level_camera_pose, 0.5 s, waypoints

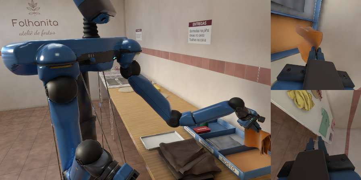R 22 444 402, 76 53 -38, 48 -85 -23, 18. L 641 514 943, 67 72 19, 69 -70 19, 9. Base. Camera 720, -1 28 96, 100 4 0
R505611350576553462548415477018 L660628486567572519569430519009 B500500500

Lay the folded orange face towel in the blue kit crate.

L675640489570569519566427519005
